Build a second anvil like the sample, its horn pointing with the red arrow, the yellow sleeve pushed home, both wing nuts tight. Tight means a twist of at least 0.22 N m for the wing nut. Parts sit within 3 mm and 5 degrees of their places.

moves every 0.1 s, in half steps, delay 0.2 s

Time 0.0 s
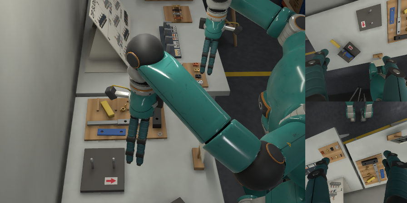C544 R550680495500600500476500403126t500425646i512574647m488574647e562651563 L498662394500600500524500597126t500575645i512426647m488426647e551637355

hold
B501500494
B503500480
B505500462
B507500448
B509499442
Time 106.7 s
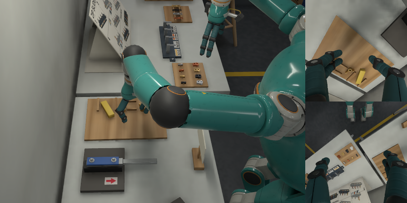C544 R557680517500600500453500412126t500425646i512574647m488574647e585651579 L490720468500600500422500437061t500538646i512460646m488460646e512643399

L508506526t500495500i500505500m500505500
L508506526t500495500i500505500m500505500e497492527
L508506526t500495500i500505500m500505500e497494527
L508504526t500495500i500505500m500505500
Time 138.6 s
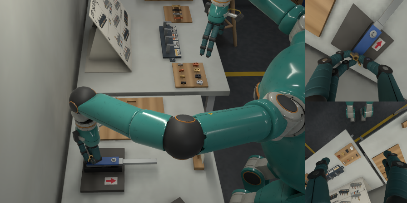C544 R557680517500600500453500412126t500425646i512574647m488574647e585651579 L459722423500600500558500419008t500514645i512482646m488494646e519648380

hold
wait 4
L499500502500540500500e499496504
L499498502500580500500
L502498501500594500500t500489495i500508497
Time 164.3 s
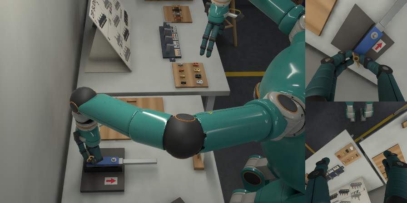C544 R557680517500600500453500412126t500425646i512574647m488574647e585651579 L459722423500600500561500421010t500515646i512486648m488489647e519648381

Lt500494498i500506498m500503499
Lt500487496i500511497m500506497
Lt500486495i500512496m500507496
hold
hold
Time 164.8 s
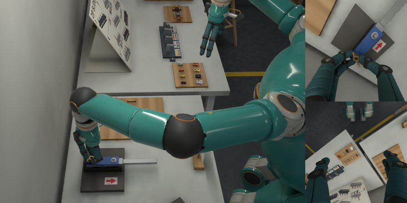C544 R557680517500600500453500412126t500425646i512574647m488574647e585651579 L459722423500600500561500421008t500514646i512487647m488492647e519648381

L500500500500512500500
L500500500500550500500
L500500500500582500500
L500500500500594500500
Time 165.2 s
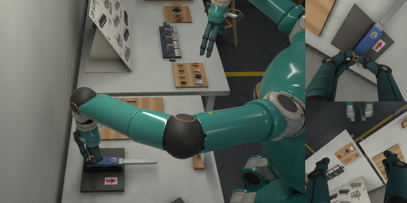C544 R557680517500600500453500412126t500425646i512574647m488574647e585651579 L459722423500600500558500419006t500513646i512488647m488492646e519648380

L500500500500596500500e499498502
L499500502500596500500
L501498503500596500500
L500498500500596500500
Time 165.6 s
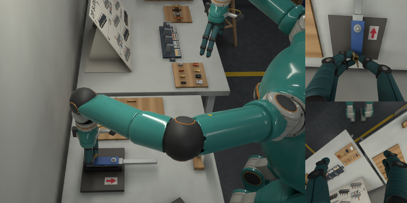C544 R557680517500600500453500412126t500425646i512574647m488574647e585651579 L459722423500600500495500400006t500513646i512488647m488492646e519648380

L500500500500598500500t500486494i500512496m500508497
L502498501500598500500
L502498501500596500500t500488495i500510496m500506497e500500500
L500500500500596500500t500487494i500511495m500507497
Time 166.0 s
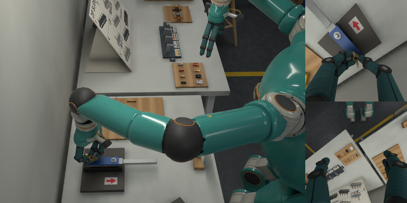C544 R556680517500600500453500412126t500425646i512574647m488574647e585651579 L459722423500600500429500430006t500513646i512488647m488492646e518650380

L500498500500596500500t500486494i500512495m500508497
L500498500500596500500t500488495i500510496m500507497
L500498500500598500500e500500500
L500498500500598500500
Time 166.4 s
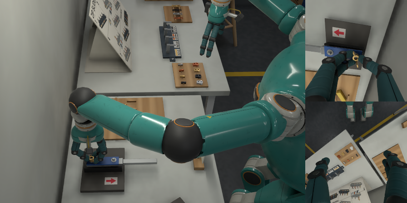C544 R557680517500600500453500412126t500425646i512574647m488574647e585651579 L459722423501600500400501495006t500513646i512488647m488492646e518650380

L500498500499596502500
L501498498499596502500
L501498498500596500500
L498498499500596500500t500487495i500511496e499498502
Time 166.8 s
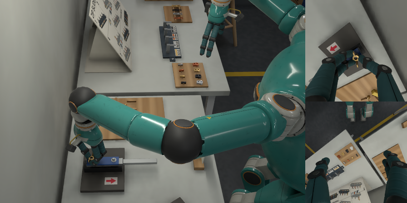C544 R557680517500600500453500412126t500425646i512574647m488574647e585651579 L459722423500600500423500564006t500513646i512488647m488492646e518651379

L498498499500596500500t500486493i500512495m500508496
L498498499500596500500t500484493i500513495m500510496
L498498499500596500500
L498498499500598500500
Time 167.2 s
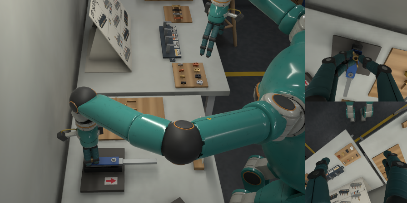C544 R557680517500600500453500412126t500425646i512574647m488574647e585651579 L459722423500600499486501599006t500513646i512488647m488492646e518652379

L498498499502598501500i500513494e500498500
L496498499502596501500
L498498499500596500500
L498498499500596500500
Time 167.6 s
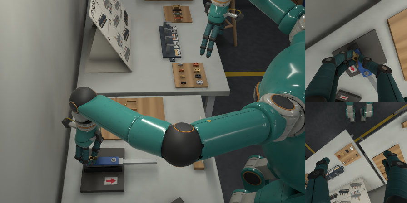C544 R557680517500600500453500412126t500425646i512574647m488574647e585651579 L459723423500600500557500582005t500513646i512488647m488493646e518652379

L498498499500596500500
L498498499500596500500i500512495m500507497e500500500
L497498501502596501500
L497498501502598501500m500506497
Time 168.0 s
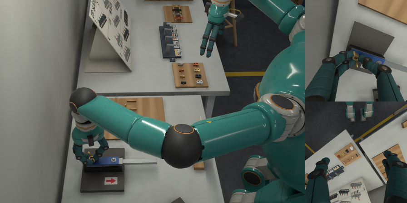C544 R557680517500600500453500412126t500425646i512574647m488574647e585651579 L459723423500600500597500524004t500513646i512489647m488494646e518653378

L499498502500586500500t500485493
L499498502500548500500t500484492
Lt500487494i500510496m500505498
hold
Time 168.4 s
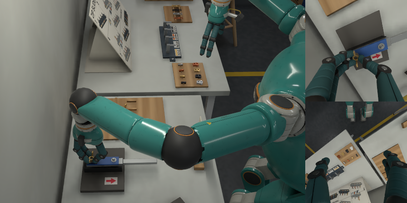C544 R557680517500600500453500412126t500425646i512574647m488574647e585651579 L459723423500600500589500455004t500513646i512489647m488494646e518654378

Lt500486494i500511496
Lt500484493i500512495m500507497
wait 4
Lt500489495i500509497m500505498
Lt500497499i500503499m500502499
Lt500501500i500499500m500499500
Lt500502500i500498500m500498500
Lt500503500i500496500m500496500
Lt500503499i500495500m500494500
Lt500512499i500488500m500483500
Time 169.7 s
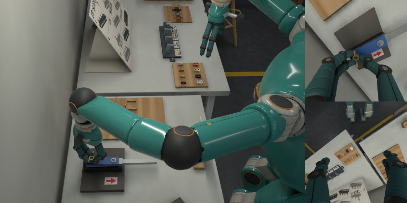C544 R557680517500600500453500412126t500425646i512574647m488574647e585651579 L459722423500600500586500450008t500515646i512487647m488493646e518654378

Lt500516499i500484499m500478500
Lt500512500m500483500
Lm500491500
Li500497500
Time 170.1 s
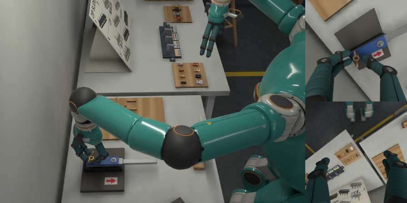C544 R557680517500600500453500412126t500425646i512574647m488574647e585651579 L459722423500600500586500450031t500526645i512477647m488478646e518654378

hold
L500500500500490500500
L500500500500450500500e501492503
L500500500500412500500
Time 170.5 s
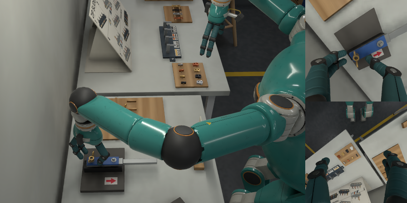C544 R557680517500600500453500412126t500425646i512574647m488574647e585651579 L459722423500600500587500451045t500531645i512469646m488469646e518654378

L499500502500396500500
L500500500500392500500
L500500500500392500500
L500500500500392500500e501492503
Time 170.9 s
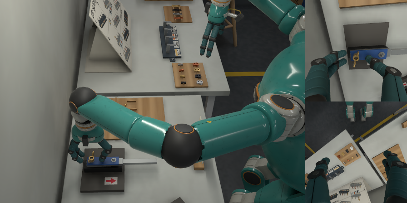C544 R557680517500600500453500412126t500425646i512574647m488574647e585651579 L459722423500600500599500514045t500531645i512469646m488469646e518653378

L500500500500392500500
L500498500500394500500
L500500500500394500500
L500500500500392500500
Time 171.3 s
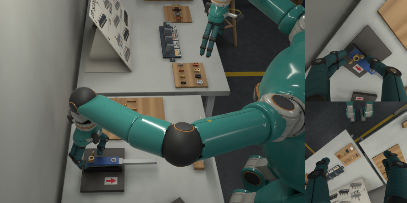C544 R557680517500600500453500412126t500425646i512574647m488574647e585651579 L459722423500600500565500576045t500531645i512469646m488469646e518652379

L500500500500392500500e499494504
L500500500500392500500
L499500502500392500500
L500502500500392500500e499494504
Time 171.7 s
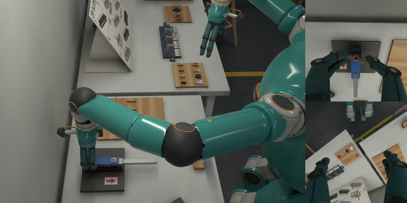C544 R557680517500600500453500412126t500425646i512574647m488574647e585651579 L459722423500600500489500599045t500531645i512469646m488469646e518652379

L500500500500394500500
L500498500500394500500
L501500498500392500500
L498500499500392500500e501494503
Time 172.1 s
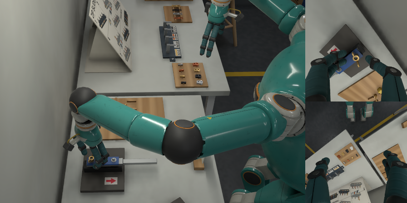C544 R557680517500600500453500412126t500425646i512574647m488574647e585651579 L459722423500600500420500559045t500531645i512469646m488469646e518651379

L500500500500392500500
L500500500500392500500
L500500500501394498500
L500500500501394498500e501492504
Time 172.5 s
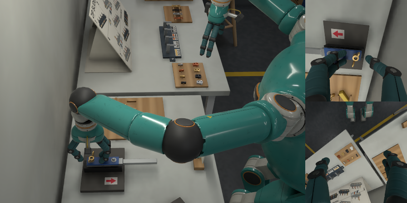C544 R557680517500600500453500412126t500425646i512574647m488574647e585651579 L459722423500600500402500481045t500531645i512469646m488469646e518650379

L500500500500392500500
L500500500499392502500
L500500500500392500500
L500500500500392500500
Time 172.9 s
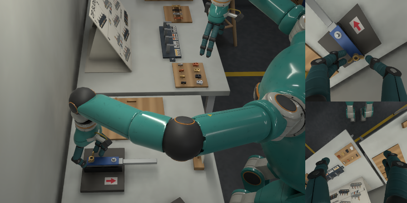C544 R557680517500600500453500412126t500425646i512574647m488574647e585651579 L459722423500600500456500410045t500531645i512469646m488469646e518649380

L500500500500392500500e501490504
L500500500500400500500
L500498500500426500500
L501500498500454500500
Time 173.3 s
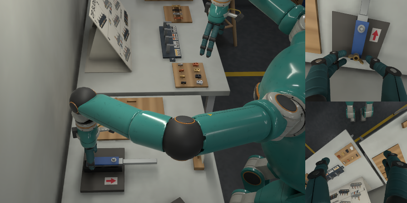C544 R557679517500600500453500412126t500425646i512574647m488574647e585651579 L459722423500600500535500406045t500531645i512469646m488469646e518648381

L500500500500480500500
L500500500
L500500500500500500500
Lt500495500i500505500m500504500
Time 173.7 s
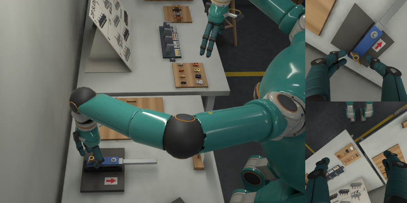C544 R557680517500600500453500412126t500425646i512574647m488574647e585651579 L459722423500600500561500421045t500531645i512469646m488469646e519648381

hold
Lt500495500m500504500
Lt500495500i500504500m500504500
Lt500495500i500504500m500504500
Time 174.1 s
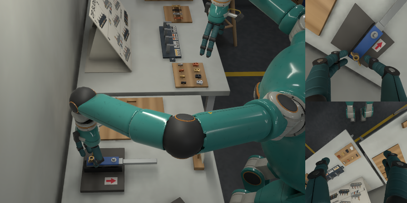C544 R557680517500600500453500412126t500425646i512574647m488574647e585651579 L459722423500600500561500421037t500527645i512473646m488472646e519648381

Lt500495500i500504500m500504500
Lt500495500i500504500m500504500
Lt500495500i500504500m500504500
Lt500495500i500504500m500504500
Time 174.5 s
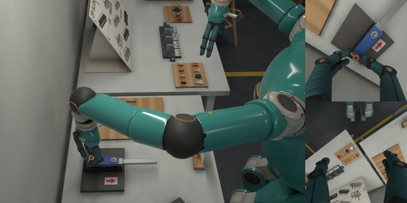C544 R557680517500600500453500412126t500425646i512574647m488574647e585651579 L459722423500600500561500421027t500521645i512477646m488477646e519648381

Lt500495500i500504500m500504500
Lt500495500i500504500m500504500
Lt500498500i500504500m500504500
Lt500501500i500499500m500504501
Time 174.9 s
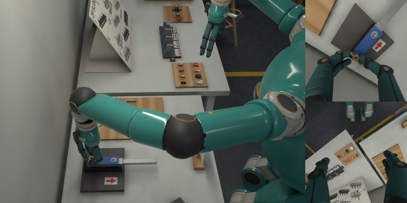C544 R557680517500600500453500412126t500425646i512574647m488574647e585651579 L459722423500600500561500421016t500515646i512482647m488482646e519648381

Li500499500m500504501
Lm500505501
Lm500506500
Lm500506500
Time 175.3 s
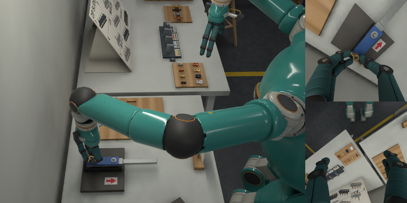C544 R557680517500600500453500412126t500425646i512574647m488574647e585651579 L459722423500600500561500421016t500516646i512481647m488486647e519648381

Lm500507499
Lt500498499i500502499m500502499
Lt500492497i500506498m500505497
Lt500488495i500509497m500507496
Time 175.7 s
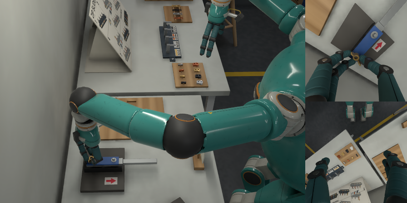C544 R557680517500600500453500412126t500425646i512574647m488574647e585651579 L459722423500600500561500421012t500516645i512482646m488492647e519648381

Lt500491497i500507498m500506497
Lt500491497i500508498m500506498
hold
L499498502500510500500t500490496i500508497
L500500500500546500500i500509497m500507497
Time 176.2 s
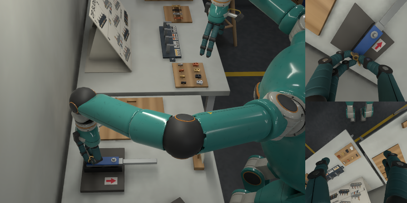C544 R557680517500600500453500412126t500425646i512574647m488574647e585651579 L459722423500600500561500421008t500514645i512483646m488494646e519648381

L502500501500582500500t500489495
L501500503500598500500
L501500503500600500500t500488495i500509497e500502500
L502498501500600500500t500487494i500510497m500509496
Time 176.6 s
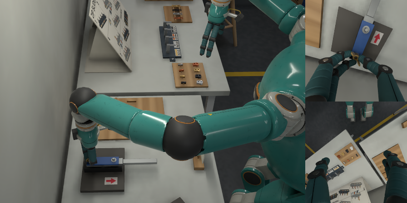C544 R556680517500600500453500412126t500425646i512574647m488574647e585651579 L459722423500600500523500403007t500514645i512484646m488494646e519648380

L502498501500602500500t500486494
L503500499500602500500
L503500499500600500500e500498500
L504498499498600499500
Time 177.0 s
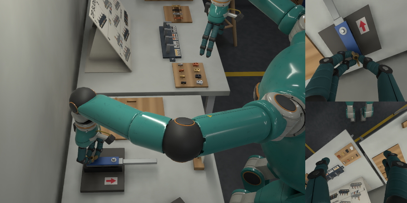C544 R556680517500600500453500412126t500425646i512574647m488574647e585651579 L459722423499600501440500420005t500513645i512486646m488495646e519650379

L504498499498590499500
L503500497498554499500
L503498497500518500500
hold
